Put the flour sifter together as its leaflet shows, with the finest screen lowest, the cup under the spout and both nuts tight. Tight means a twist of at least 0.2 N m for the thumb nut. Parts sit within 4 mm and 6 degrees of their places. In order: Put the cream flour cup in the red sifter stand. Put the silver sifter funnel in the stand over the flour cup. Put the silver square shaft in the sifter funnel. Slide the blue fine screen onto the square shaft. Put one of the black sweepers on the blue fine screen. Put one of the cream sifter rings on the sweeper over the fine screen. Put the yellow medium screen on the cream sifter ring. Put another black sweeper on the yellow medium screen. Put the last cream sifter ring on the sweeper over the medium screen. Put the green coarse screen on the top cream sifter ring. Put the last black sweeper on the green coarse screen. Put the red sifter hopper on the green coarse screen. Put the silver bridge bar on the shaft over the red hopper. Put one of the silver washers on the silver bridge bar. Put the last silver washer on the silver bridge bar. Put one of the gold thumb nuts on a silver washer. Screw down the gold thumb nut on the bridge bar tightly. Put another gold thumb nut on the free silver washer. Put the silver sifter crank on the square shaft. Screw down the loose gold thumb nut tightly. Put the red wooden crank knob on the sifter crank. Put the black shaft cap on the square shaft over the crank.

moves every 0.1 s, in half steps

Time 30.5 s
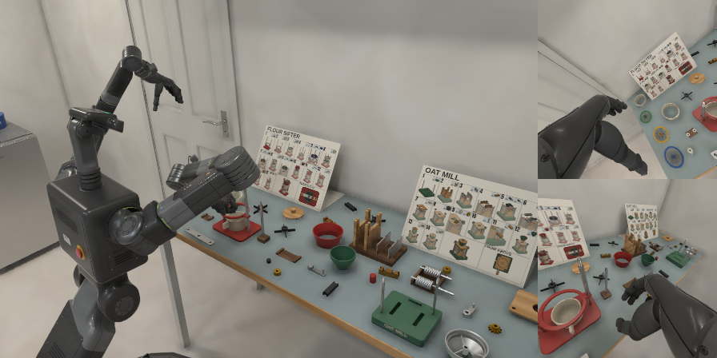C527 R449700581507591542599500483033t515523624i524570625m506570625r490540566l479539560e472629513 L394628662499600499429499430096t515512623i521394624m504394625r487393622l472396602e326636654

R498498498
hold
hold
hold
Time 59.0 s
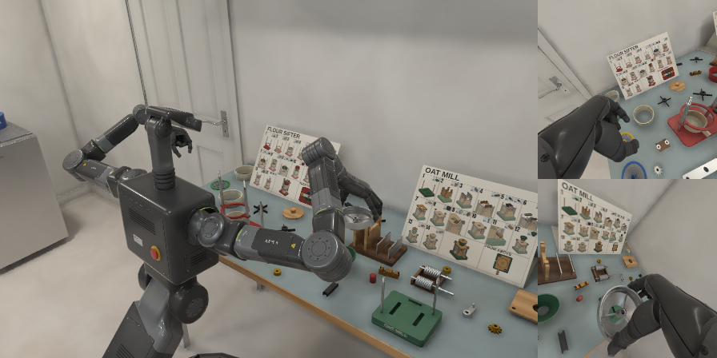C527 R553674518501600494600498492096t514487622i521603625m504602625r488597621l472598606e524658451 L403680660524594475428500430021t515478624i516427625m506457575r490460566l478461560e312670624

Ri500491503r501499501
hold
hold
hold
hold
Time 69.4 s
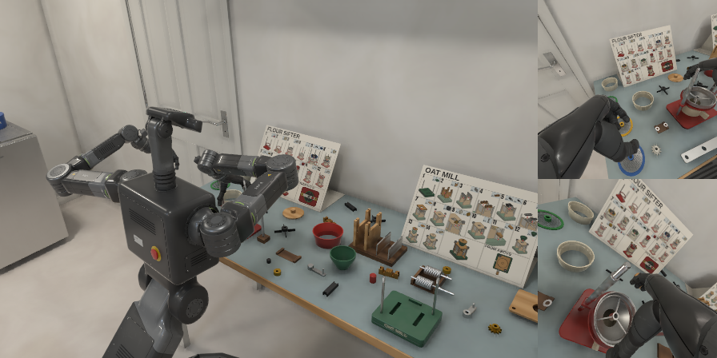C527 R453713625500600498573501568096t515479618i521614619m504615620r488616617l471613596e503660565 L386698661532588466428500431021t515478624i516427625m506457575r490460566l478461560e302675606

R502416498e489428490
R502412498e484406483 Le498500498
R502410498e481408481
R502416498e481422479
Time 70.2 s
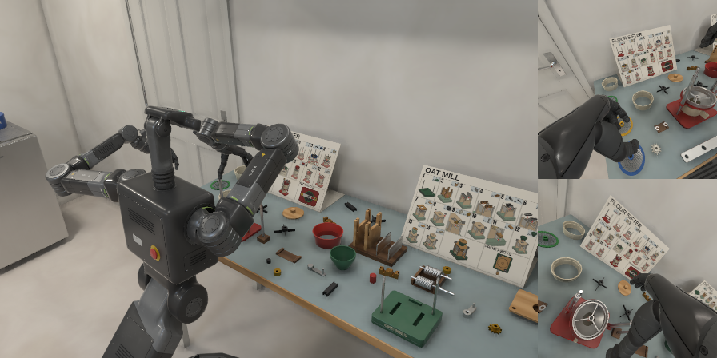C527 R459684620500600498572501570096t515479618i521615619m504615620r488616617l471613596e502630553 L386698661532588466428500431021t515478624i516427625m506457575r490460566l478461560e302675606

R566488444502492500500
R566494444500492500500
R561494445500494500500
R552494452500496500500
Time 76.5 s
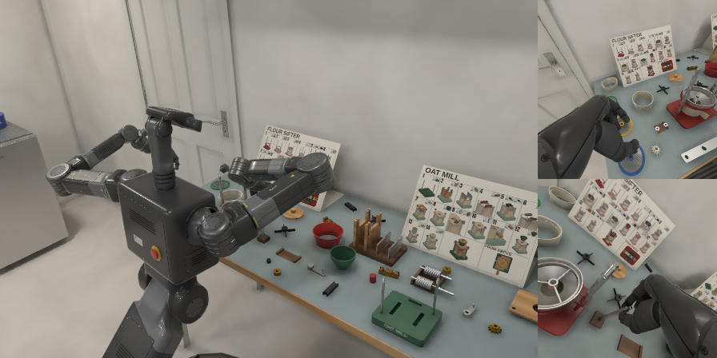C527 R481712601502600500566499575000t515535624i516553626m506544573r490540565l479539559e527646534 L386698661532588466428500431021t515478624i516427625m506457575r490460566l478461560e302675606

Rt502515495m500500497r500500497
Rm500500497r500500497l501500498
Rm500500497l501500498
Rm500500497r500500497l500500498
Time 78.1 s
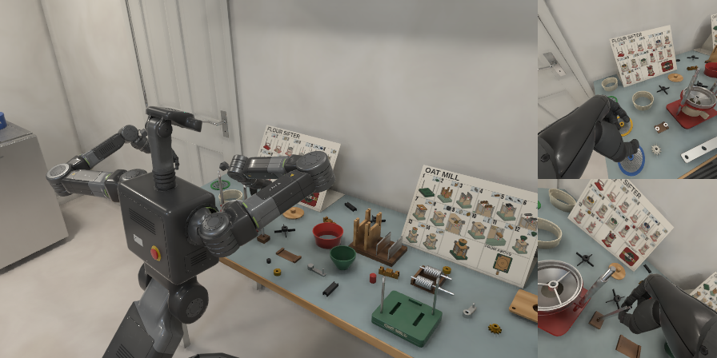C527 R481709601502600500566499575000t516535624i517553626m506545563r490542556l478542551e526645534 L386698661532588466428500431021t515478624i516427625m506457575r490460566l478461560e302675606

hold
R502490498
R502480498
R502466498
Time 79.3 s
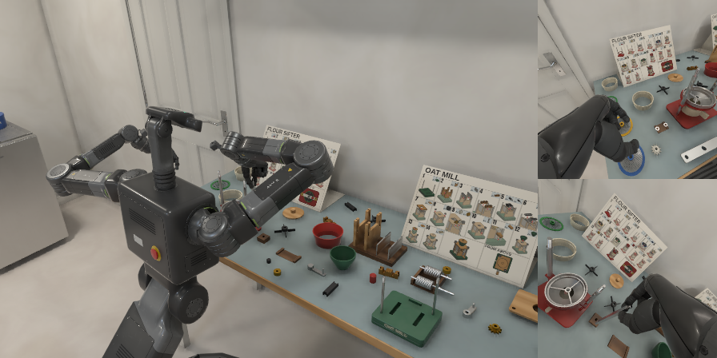C527 R474686599502600501554498584000t516535624i516553626m506545563r490543556l478542550e524634528 L386698661532588466428500431021t515478624i516427625m506457575r490460566l478461560e302675606

R463466506500476502500
R456480519500472502500e484490522
R453492529500470500500t500508498
R450496533500468500500
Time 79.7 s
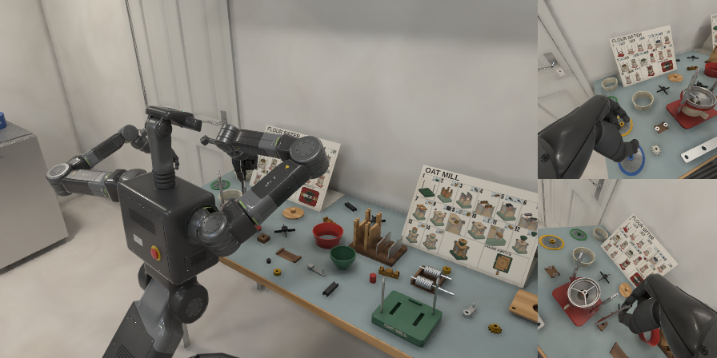C527 R465681602501600500537499593000t516535624i516553626m506545563r490543556l478542550e521632532 L386698661532589466428500431021t515478624i516427625m506457575r490460566l478461560e302675606

R452498535500468500500
R463498543500472502500
R474500551502476502500
R483502554502478500500
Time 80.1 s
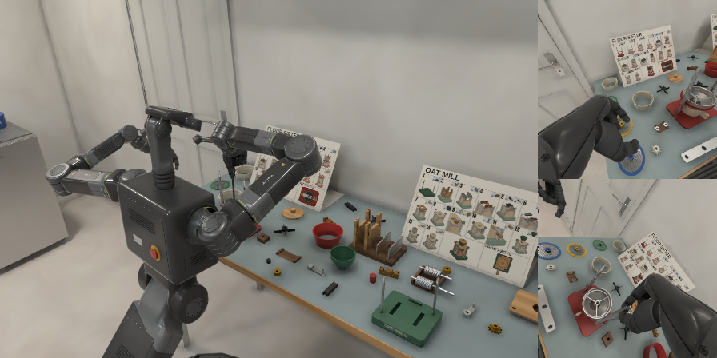C527 R456681611501600500517500599000t515535624i516553626m506545563r490543556l478542550e518635540 L386698661532589466428500431021t515478624i516427625m506457575r490460566l478461560e302675606

R490502553502480500500
R492502547500482500500
R494500538500486500500
R496500526502490500500
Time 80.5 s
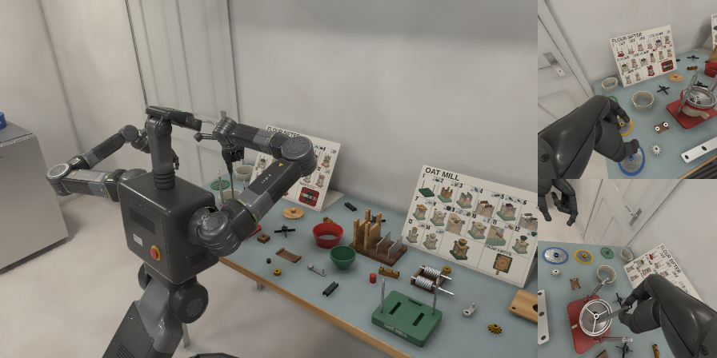C527 R454681621501600500504500600000t515535624i516553626m506545563r490543556l478542550e515638546 L386698661532589466428500431021t515478624i516427625m506457575r490460566l478461560e302675606

R498500514502494500500
hold
R502498500
hold
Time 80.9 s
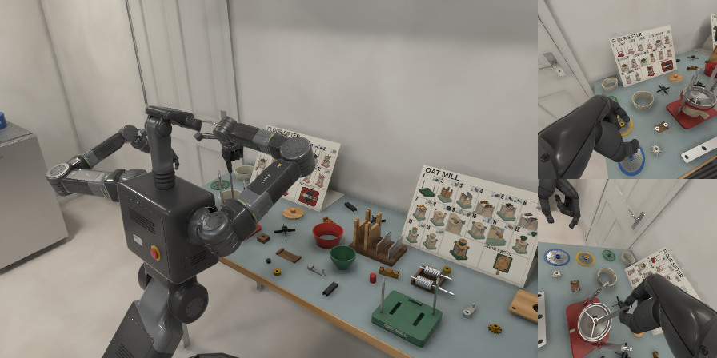C527 R453682623501600501501499600000t515535624i516553626m506545563r490543556l478542550e515639547 L386698661532589466428500431021t515478624i516427625m506457575r490460566l478461560e302675606

hold
hold
R500500498
R500504498502500500500
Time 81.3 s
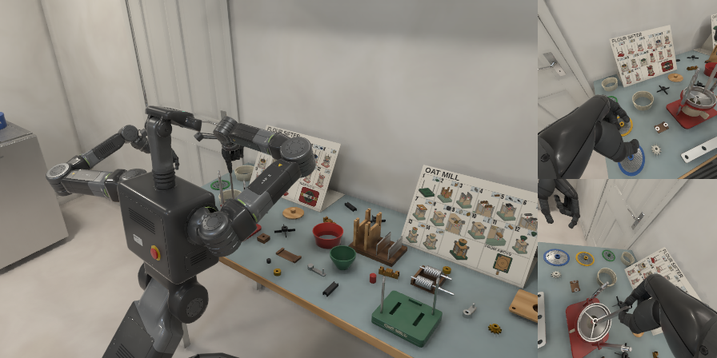C527 R453682623501600501502499600000t515535624i516553626m506545563r490543556l478542550e515639547 L386698661532588466428500431021t515478624i516427625m506457575r490460566l478461560e302675606

R500508498
R502510498504500501500
R504512499504500501500
R502512498504500501500
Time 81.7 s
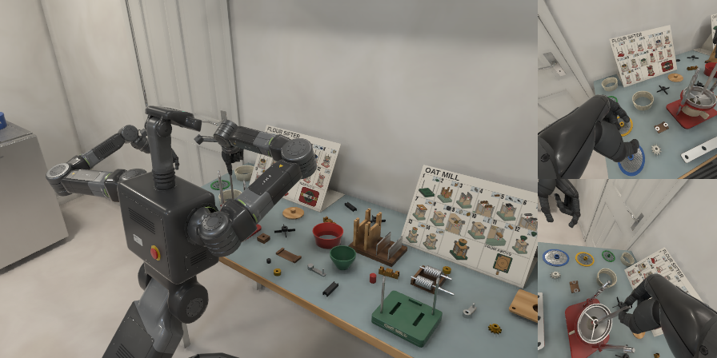C527 R453684623501600503501497600000t515535624i516553626m506545563r490543556l478542550e515640547 L386698661532588466428500431021t515478624i516427625m506457575r490460566l478461560e302675606

R502510498504500501500
R502508498504500501500
R502506498
R500502498502500500500
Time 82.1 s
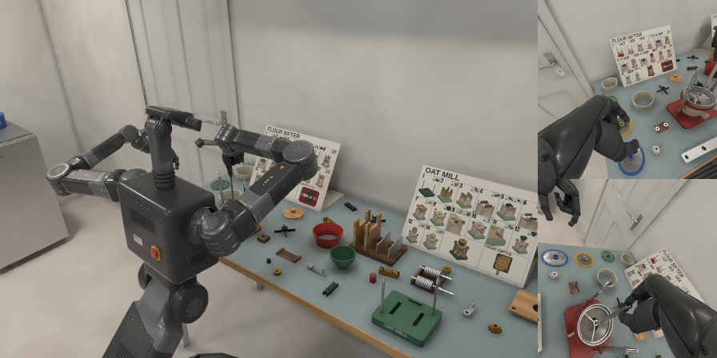C527 R453686624501600506501494600000t515535624i516553626m506545563r490543556l478542550e516641547 L386698661532588466428500431021t515478624i516427625m506457575r490460566l478461560e302675606

R500500498
hold
hold
hold
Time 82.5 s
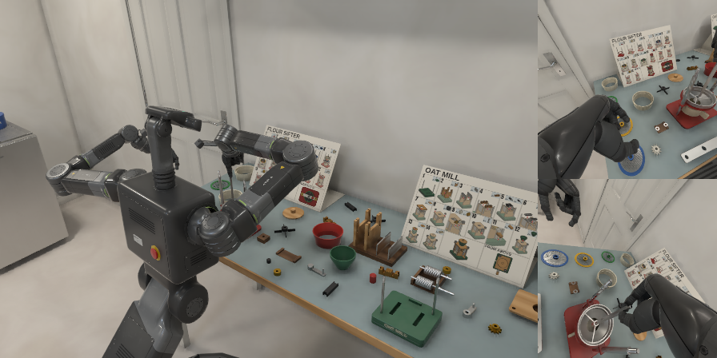C527 R453686623500600506501494600000t515535624i516553626m506545563r490543556l478542550e516642547 L386698661532588466428500431021t515478624i516427625m506457575r490460566l478461560e302675606

R502500500
R502500502
R500502502
R500504500
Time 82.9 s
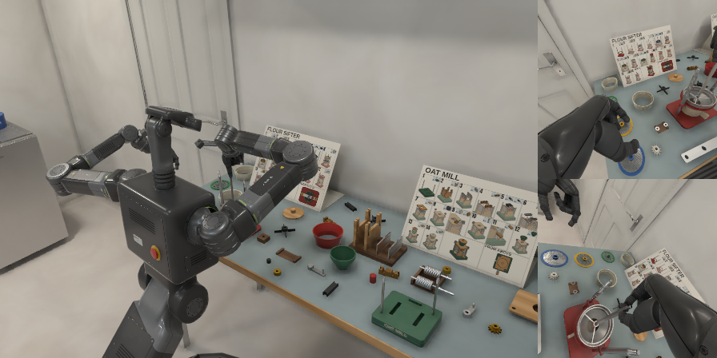C527 R453687624500600506501494600000t515535624i516553626m506545563r490543556l478542550e516642547 L386698661532589466428500431021t515478624i516427625m506457575r490460566l478461560e302675606

R502506498
R502506498
R502506498
R502506500
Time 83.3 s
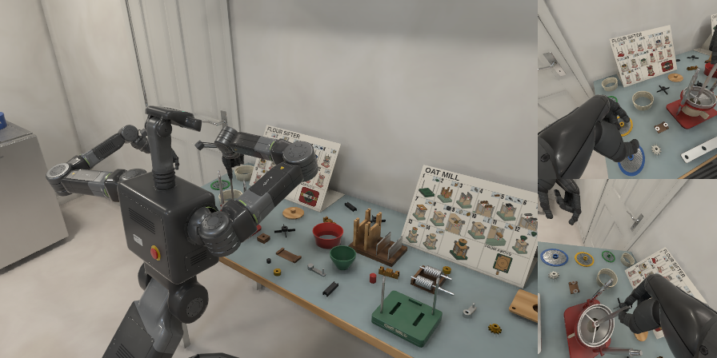C527 R453688624501600506501494600000t515535624i516553626m506545563r490543556l478542550e516643547 L386698661532589466428500431021t515478624i516427625m506457575r490460566l478461560e302675606

R502504500
R502502498
hold
R502500498
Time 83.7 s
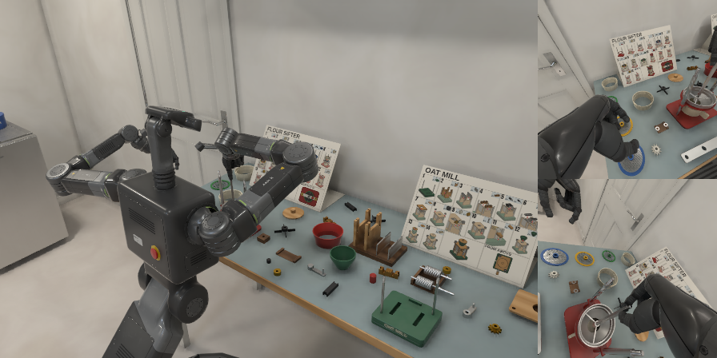C527 R453689624500600506501494600000t515535624i516553626m506545563r490543556l478542550e517643548 L386698661532588466428500431021t515478624i516427625m506457575r490460566l478461560e302675606

hold
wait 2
R502500498
R502502498
R502504498
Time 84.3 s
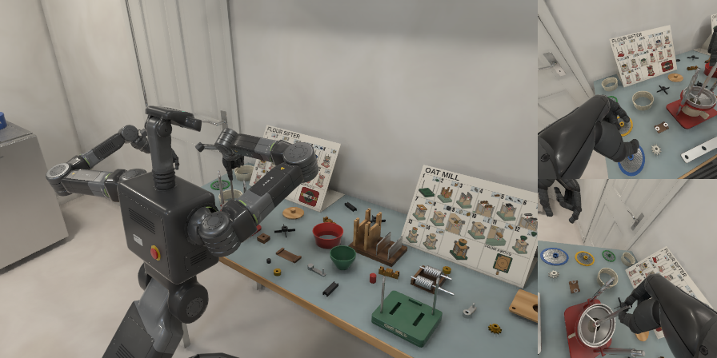C527 R453690624500600506501494600000t515535624i516553626m506545563r490543556l478542550e517643548 L386698661532588466428500431021t515478624i516427625m506457575r490460566l478461560e302675606

R502506498
R502506498
R502508498
R500506498
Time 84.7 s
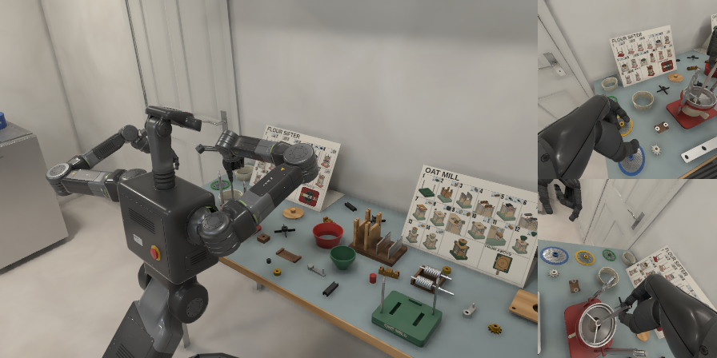C527 R453692624500600506501494600000t515535624i516553626m506545563r490543556l478542550e517644548 L386698661532588466428500431021t515478624i516427625m506457575r490460566l478461560e302675606

R500506498
hold
hold
R502500498
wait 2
Rt501507498i501494498
Rt500502499i500498499
Rt500499500i500501500
Rt500498500i500501500
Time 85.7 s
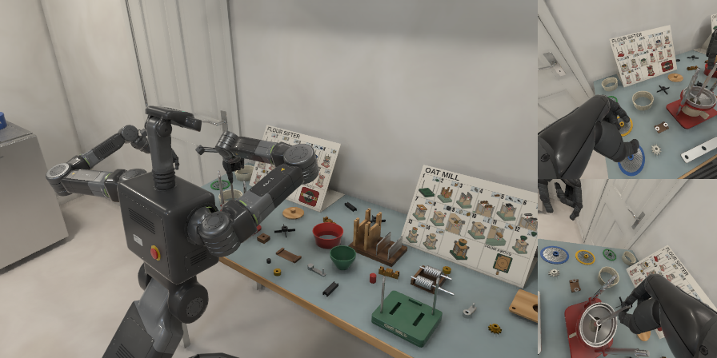C527 R453693624500600506501494600000t515534624i516554626m506545563r490543556l478542550e517645548 L386698661532588466428500431021t515478624i516427625m506457575r490460566l478461560e302675606

Rt500498500i500502500
Rt500498500i500502500
Rt500495500i499507500m500500502r500499502l500499501
Rt500490500i498513499l501497503
Ri499513499m500499507r500499505l500499504
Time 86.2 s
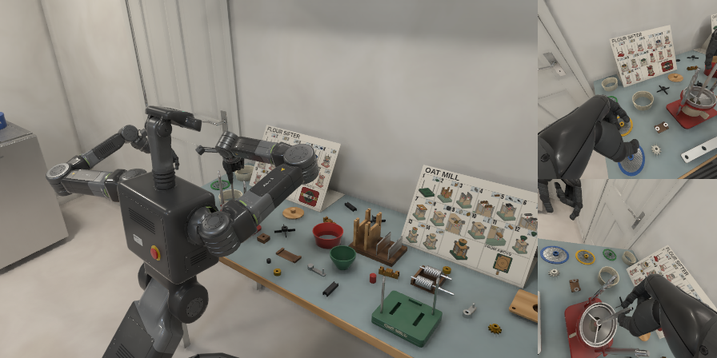C527 R453693624500600506501494600009t515529624i516560626m506545564r490542557l478541552e517645548 L386698661532588466428500431021t515478624i516427625m506457575r490460566l478461560e302675606

Rt500495500i499509500m500499504r500499504l501498504
Rt500499500m500499507r500499507l501499505
Rm500500505l501499504
Rm500500505r500499504l500500503
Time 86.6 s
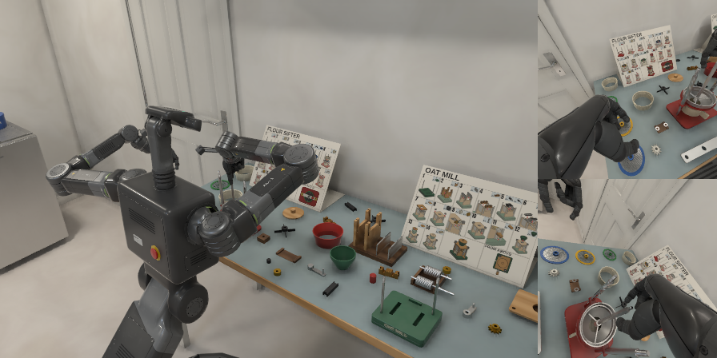C527 R453693624500600506501494600018t515524624i515570626m506543571r490541564l479539557e517645548 L386698661532588466428500431021t515478624i516427625m506457575r490460566l478461560e302675606

hold
Rr500500501l500500501
Rl500500501
hold
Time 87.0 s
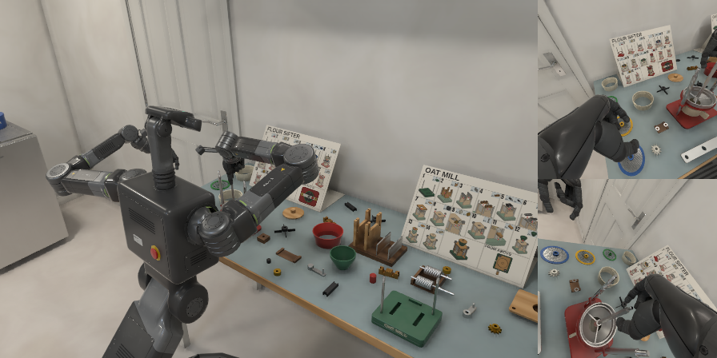C527 R453693624500600506501494600018t515524624i515570626m506543574r490540566l479539559e517645548 L386698661532588466428500431021t515478624i516427625m506457575r490460566l478461560e302675606

hold
R500488498 L502502500500502500500t500499500
R500474498 L502508500500506500500t500493499i500505499m500500498r500500499l501500499
R502456498 L500514500500510500500t500500501i499500500m500500499r501500500l501500500
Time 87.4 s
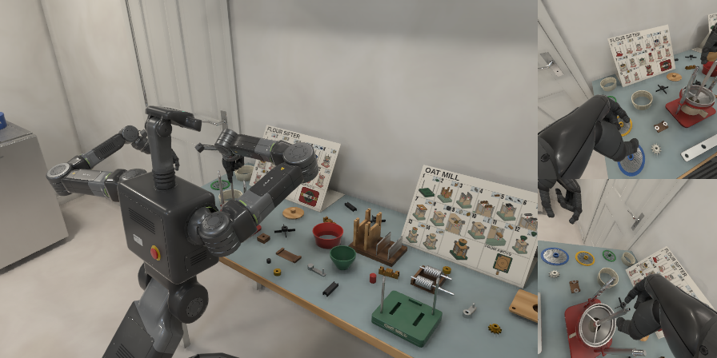C527 R453689624500600506501494600018t515524624i515570626m506543574r490540566l479539559e517644548 L386699661531588465426500433017t515475624i516429624m506457574r490460566l479461559e302675606

R505444497 L500520502500514500500t500496500i500503500r500500499
R512440490500506502500 L500526502500518500500t501490498i501510499m500500498r500500498l500499498
R524444479500510502500 L499528504500522500500t500502500i500500501m500500501r499500500l500499500
R542462466499518504500 L499530504502522500500r500500501l500500501
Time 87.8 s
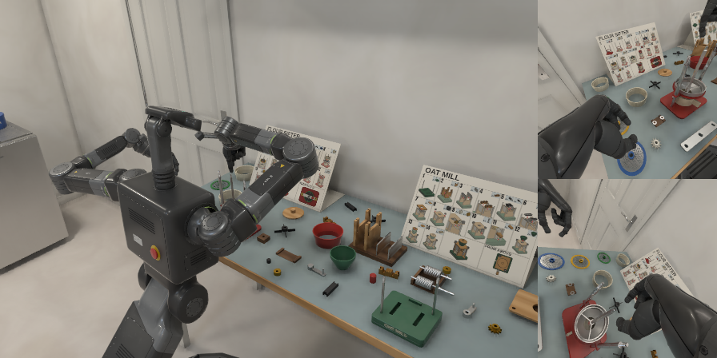C527 R456678621500600506506494600018t515524624i515570626m506543574r490540566l479539559e517638544 L385705662526588461418500443012t516472623i516433625m506457573r490460565l479460558e303675609

R556480454497526506500 L499530504502522500500
R563490445497530508500 L501530504500522500500
R566492444497532508500e527490442 L501530504500522500500
R565492446497532508500 L499530504500522500500
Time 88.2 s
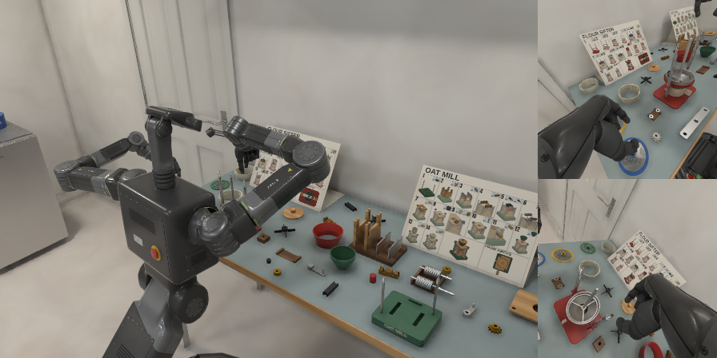C527 R469676611496600505529497596018t515524624i515570626m506543574r490540566l479539559e523636533 L385712663520588458410500457019t515477624i515429626m506457574r490460566l479461560e305675613

R563492445497532508500 L497530504500522500500
R563498445501530508500 L499530504500520500500
R565506446503530509500 L501532504500520502500
R567512448505530509500 L500532502502522502500
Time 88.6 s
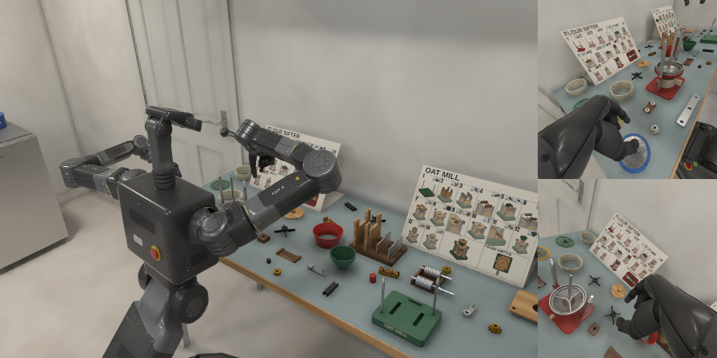C527 R482676600491599508549498587018t515524624i515570626m506543574r490540566l479539559e530638519 L384719664513588455404500472019t515477624i515429626m506457574r490460566l479461560e308674618

R567516450507532509500 L500530502502522500500
R567518450509532509500e520522424 L499530504500522500500
R567518448509530509500 L499532504500520500500
R567518450509530509500 L499534504500518500500
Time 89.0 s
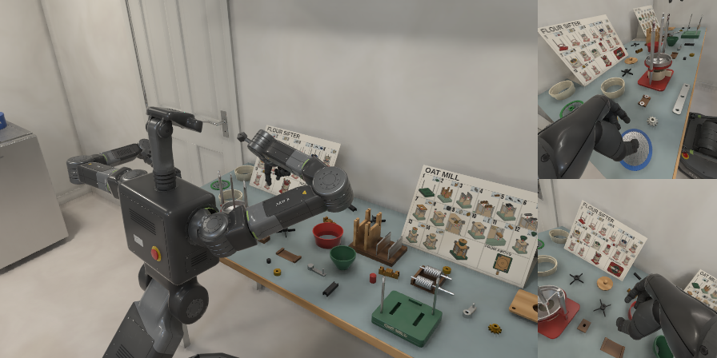C527 R496680590486598516568497574018t515524624i515570626m506543574r490540566l479539559e535643503 L383726664506589454401500487020t515477624i515429626m506457574r490460566l479461560e312674624

R569518450509530509500 L500536502500514500500
R564518451509530509500 L500540500500508500500
R562516453509530509500 L500542500502504500500
R553514460507524507500 L500536500
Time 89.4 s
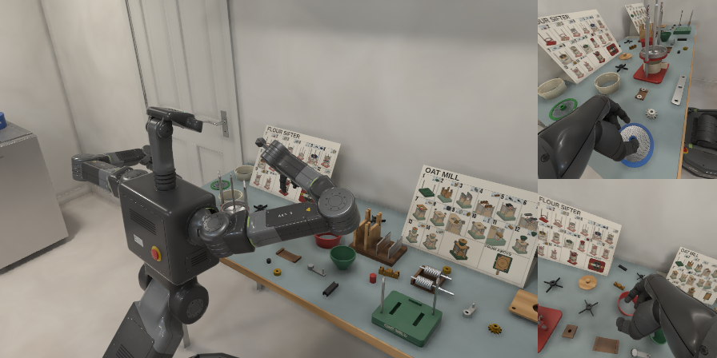C527 R509684581484595526582498557018t515524624i515570626m506543574r490540566l479539559e536651487 L383734665504589454400500493020t515477624i515429626m506457574r490460566l479461560e314673627

R544510466505518505500e495514453 L500530500
R530506476503514505500 L502522500500500500500e505500507
R519504485502510502500e495504479 L502512498
L500510498e500514500
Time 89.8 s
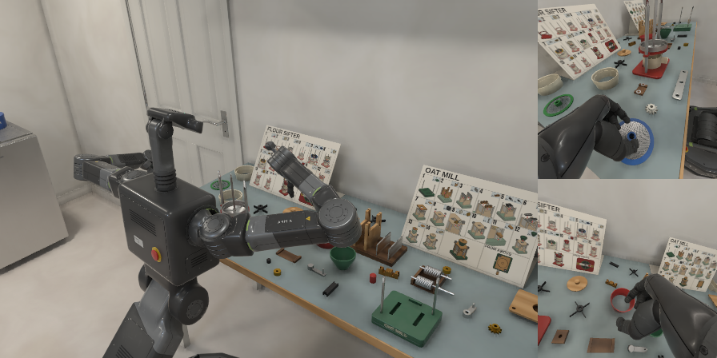C527 R515686577484594529587500550018t515524624i515570626m506543574r490540566l479539559e536654480 L383739665503588453400500493020t515477624i515429626m506457574r490460566l479461560e315674628

R504492499
L502496500
hold
hold
L502502498
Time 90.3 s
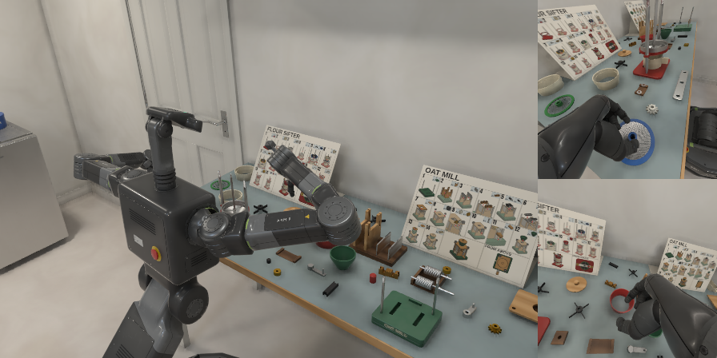C527 R515685577484594529587499550018t515524624i515570626m506543574r490540566l479539559e535652479 L383739665504589454400500493020t515477624i515429626m506457574r490460566l479461560e315673629

L503506496
L501514496
L501518496500500502500
L500522498
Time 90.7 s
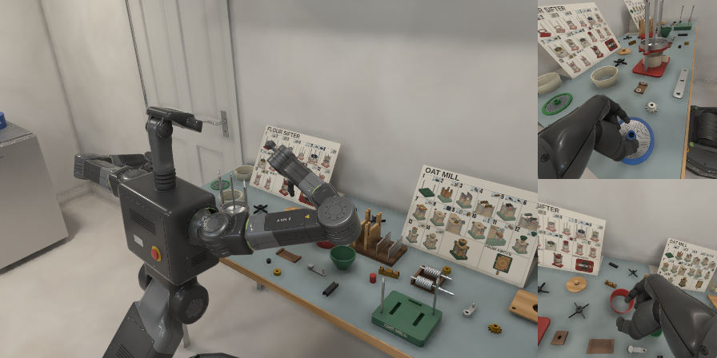C527 R515685577484594529587499550018t515524624i515570626m506543574r490540566l479539559e535652479 L383742665503588453400500493020t515477624i515429626m506457574r490460566l479461560e316673629

L500522498
L501520496
L501516496
L502512498
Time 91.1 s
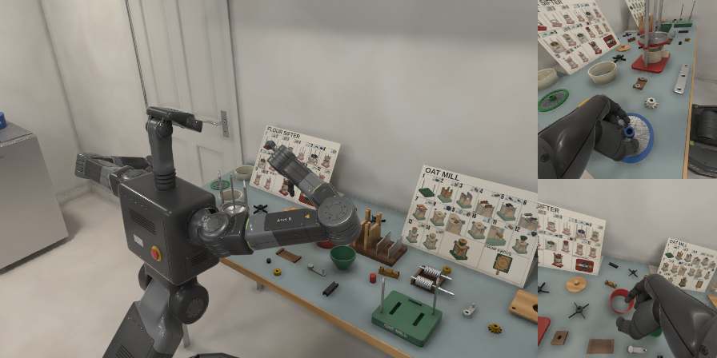C527 R515685577484594529587499550018t515524624i515570626m506543574r490540566l479539559e535652479 L383746664503588453400499493020t515477624i515429626m506457574r490460566l479461560e317673630

L502506500
L500506498
hold
Lt499499500i499498500
Lt498499500
hold
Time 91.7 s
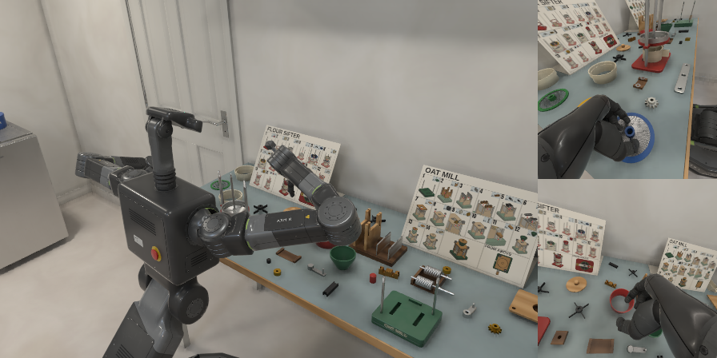C527 R515685577484594529587499550018t515524624i515570626m506543574r490540566l479539559e535652479 L383746664503588453400500493020t516478624i515429625m506457574r490460566l479461560e317673631

L500506498i498498500
hold
L500508500
L500510500t498499500
Li499498500
L500512500t497499500
hold
L500512500i499497500
Lt496499500
L500512500
Lt495498500
L500512500t497496499i500501500l500500499
Lt499492498i501506499m500500498r500500498l500500498
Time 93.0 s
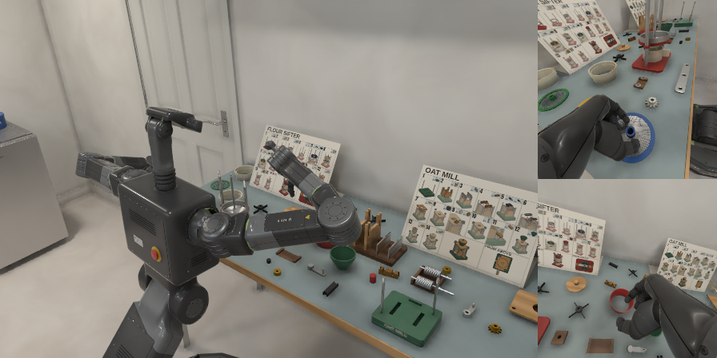C527 R515685577484594529587499550018t515524624i515570626m506543574r490540566l479539559e535652479 L383747665503588453400499493020t517478625i515429625m506457574r490460566l479461560e318673631

Lt499487497i501511498m500500497r500500497l501500497
Lm500500497
Lm500500497r500500497l501499497
Lt498493499i500504500m500500497r500500497
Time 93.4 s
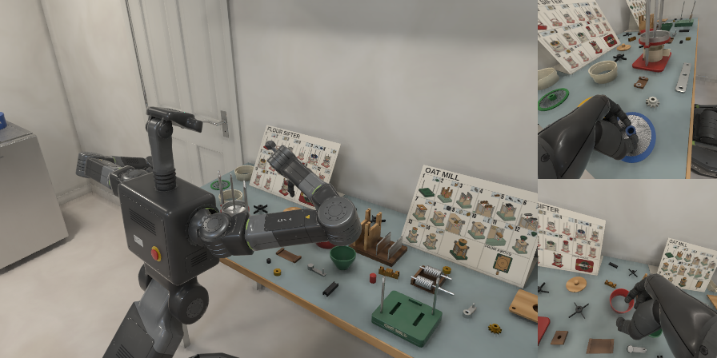C527 R515685577484594529587499550018t515524624i515570626m506543574r490540566l479539559e535652479 L383747665503589454400500492008t518470623i516438623m506457571r490460563l479461557e318673631

Lm500500497l500500498
Lt498493499i500504500m500500497r500500497l500500498
Lt498492499i500505499m500500497l500500498
hold
